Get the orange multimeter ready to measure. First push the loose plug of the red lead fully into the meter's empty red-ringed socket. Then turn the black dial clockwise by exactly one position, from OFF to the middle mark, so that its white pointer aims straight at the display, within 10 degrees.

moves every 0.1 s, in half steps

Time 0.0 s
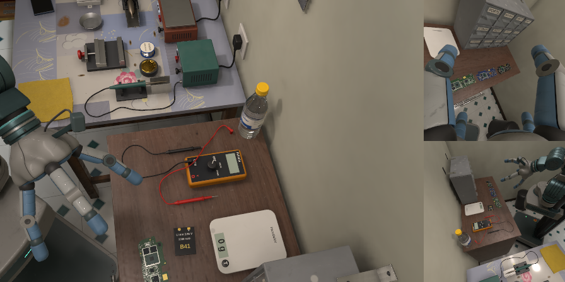C561 R461651298557557441427504432160t500407658i593500658m500593658r407500658e369603310

Rt500501500i499500500m500499500r501500500
Rt500506500i499500499m500499499r501500499
Rt500528507i484500505m500484505r516500505
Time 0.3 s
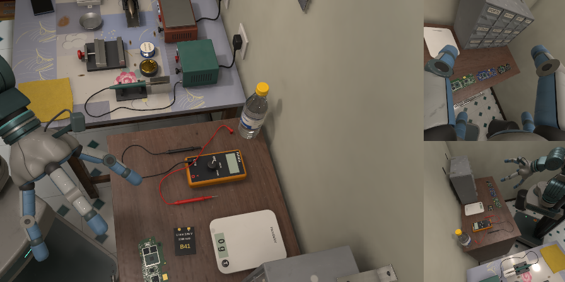C561 R461651298557557441427504432160t500409658i592500658m500592658r408500658e369603310

Rt500529506i484500505m500484505r516500505
Rt500529504i483500505m500483505r517500505
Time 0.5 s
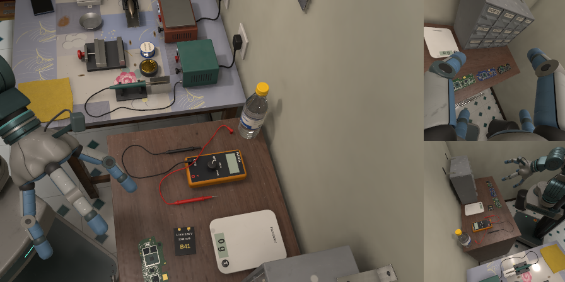C561 R461651298557557441427504432135t500428663i583500661m500583661r417500661e369603310

Rt500530500i483500503m500483503r517500503
Rt500529498i483500503m500483503r517500503
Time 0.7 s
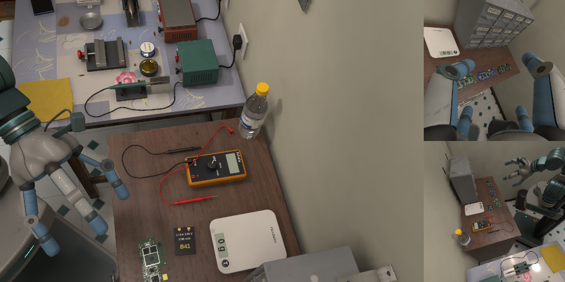C561 R461651298557557441427504432111t500444664i574500663m500574663r426500663e369603310

Rt500527496i483500502m500483502r517500502
Rt500524495i483500501m500483501r517500501
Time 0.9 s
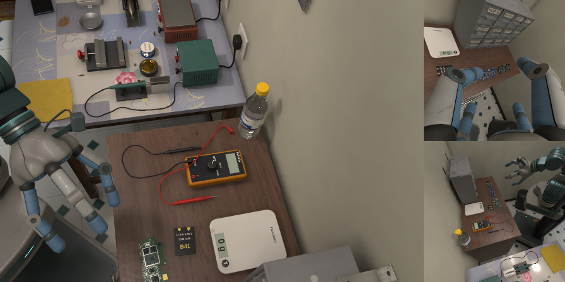C561 R461651298557557441427504432082t500463662i564500664m500564664r436500664e369603310

Rt500519495i483500500m500483500r517500500
Rt500512497i483500499m500483499r517500499
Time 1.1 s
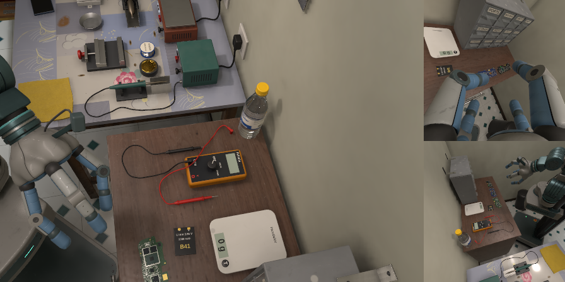C561 R461651298557557441427504432059t500477659i554500665m500554665r446500665e369603310

Ri483500499m500483499r517500499
Ri483500498m500483498r517500498
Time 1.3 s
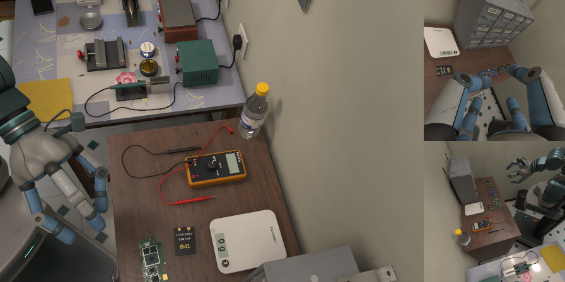C561 R461651298557557441427504432044t500482657i545500664m500545664r455500664e369603310

Ri484500497m500484497r516500497
R503502506i484500496m500487497r516500496
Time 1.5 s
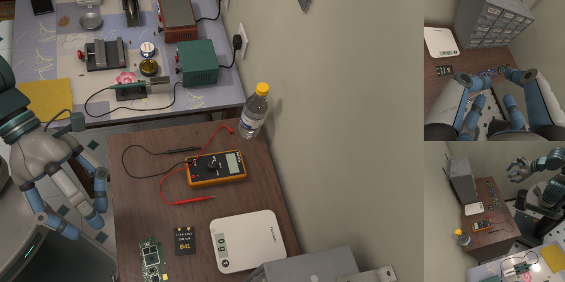C561 R461651298557557441427504432034t500482657i535500663m500535663r465500663e369603310

R510510526501496501500i484500495m500491497r516500495e521492505
R519520550503494503500i487500496m500493497r516500495e538486512
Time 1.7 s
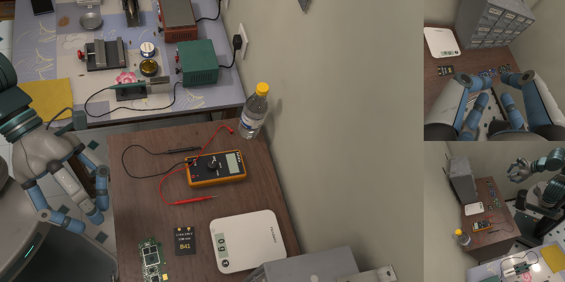C561 R462652300558558442427504431027t500482657i526500660m500528661r474500660e371602311

R528530572501494504500i492500497m500495497r515500494e553478528
R533536586501492504500m500495497r515500493e566478540
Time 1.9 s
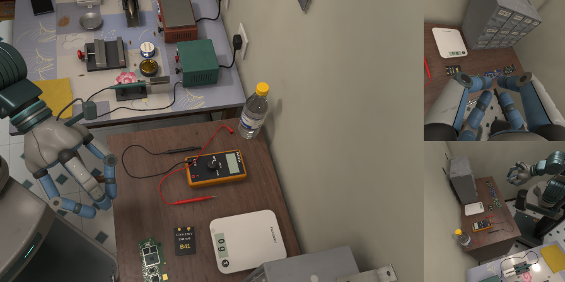C561 R465655307558559444429503430024t500482657i519500658m500525659r483500657e376600314

R536538592501492504500m500497498r514500492e567480547
R536538589503492503500r514500492
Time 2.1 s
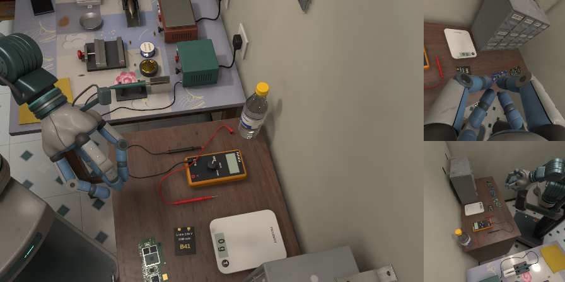C561 R468659317559560445431502428022t500482657i518500658m500523658r492500653e384597319

R537540588503492503500r513500491
R537540588504492504500r513500491
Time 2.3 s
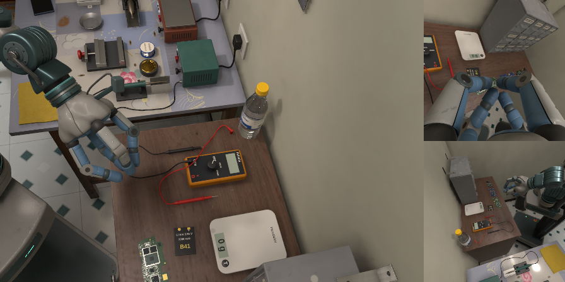C561 R472663326559561447432502426021t500482657i518500658m500522658r499500648e390596326

R537540588504492504500r512500490
R539540587503492503500r512500489
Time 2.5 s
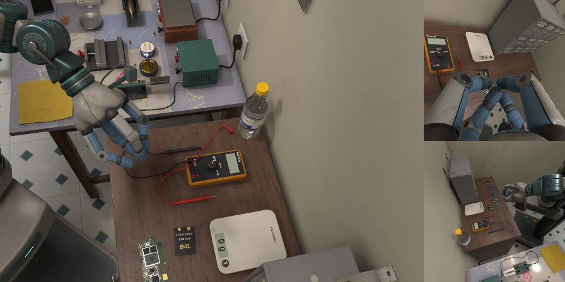C561 R476667336559562449434501425021t500482657i518500658m500522658r507500643e395596334

R539542587503492503500r511500489
R542544587504492504500r511500489
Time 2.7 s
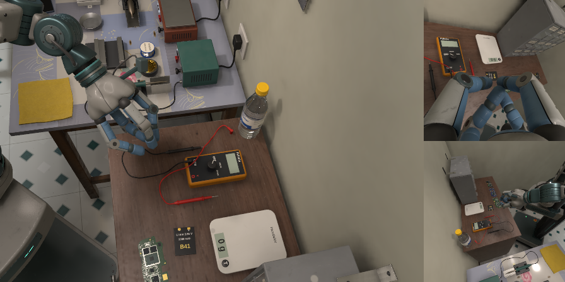C561 R481672345560563451436501423021t500482657i519500658m500522658r512500637e400598342

R542544584504490504500r510500488
R543544583503490503500
